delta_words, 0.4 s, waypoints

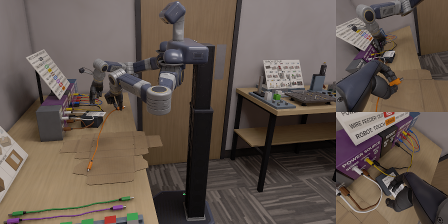R -457 488 1475, -5 92 -39, -39 34 86, 24, tips 14 27 125, 24 66 125, 7 66 125, -10 40 66, -21 39 60. L -249 441 1249, 14 97 19, 60 7 -80, 10, tips 15 -32 124, 23 -57 125, 6 -58 125, -10 -43 56, -22 -42 51. Base. Camera 667, 1 35 94, 100 -2 0

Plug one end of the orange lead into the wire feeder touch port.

R right 1 away 3 tipaway 0 open 1t500500500i501500500m500500500r500500500l500500500 L right 1 up 1 away 3 tipaway 0 close 10t501481493i498510497m500508496r500500500l501501501 B489411387
